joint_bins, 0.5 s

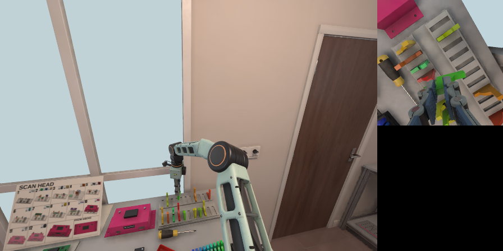R joints 16 51 40 72 -32 67 -46, 633 64 168, 1 0 -100, 95 -32 0, 13. Torso joints 453. Base. Camera 12 117 756, 94 -18 -28, -19 -98 0

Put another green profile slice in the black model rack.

139 105 115 161 146 110 189 15 128 128 128 128
